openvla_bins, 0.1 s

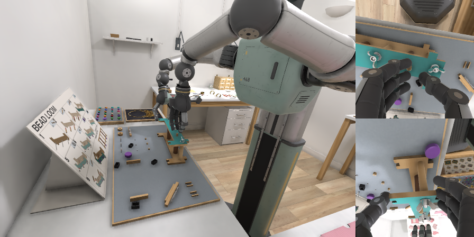R -67 -2 934, 9 97 -21, 96 -3 28, 71, tips 0 -49 145, 23 38 147, 0 40 146, -23 46 147. L 6 39 727, -9 93 36, 40 37 -84, 12, tips 0 16 145, 23 -14 147, 0 -14 147, -23 -14 147. Camera 456, 9 -93 -37

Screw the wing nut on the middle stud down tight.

128 128 128 128 128 128 116 128 128 128 128 128 128 128 129 128 128 128 128 128 128 128 128 128 128 25 128 128 128 128 128 128 128 128 128 128 128 128
